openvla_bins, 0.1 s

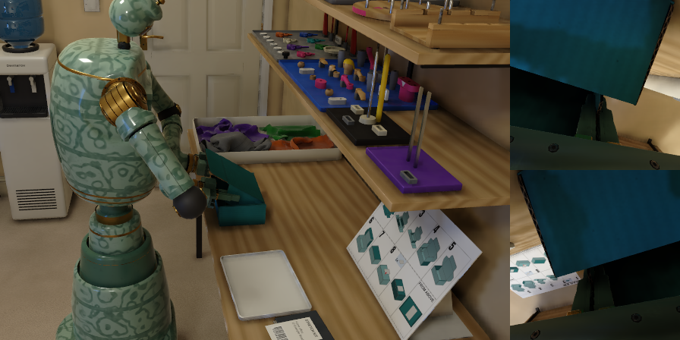R -63 90 1759, 96 18 23, -10 -52 85, 2. L -100 -4 1945, 94 14 31, -25 -33 91, 2. Base. Camera 1689, 4 -90 -43

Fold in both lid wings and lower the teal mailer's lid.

128 128 128 128 128 128 0 128 128 128 128 128 128 1 128 128 128
